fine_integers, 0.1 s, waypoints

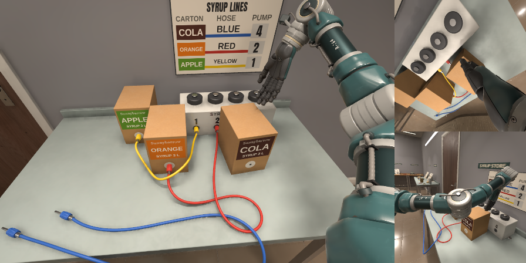R 568 -422 1158, 22 90 -38, -9 -37 -93, 24, tips 56 104 74, 26 138 102, 3 147 109, -19 140 103, -40 123 85. Base. Head -24 40. Camera 131 -40 1410, 69 -31 -65, -41 -91 0
56794,-42211,115759,-19490,2329,-1631,2380,5582,10370,7433,2555,13849,10192,301,14652,10919,-1884,14023,10268,-3994,12253,8526,0,0,0,-4263,7059

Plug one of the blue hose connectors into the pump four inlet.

56698,-42437,116242,-19419,2343,-1626,2976,5500,10354,7435,2700,14384,9661,406,15286,10236,-1816,14449,9795,-4007,12190,8592,5,-19,-14,-4236,7068
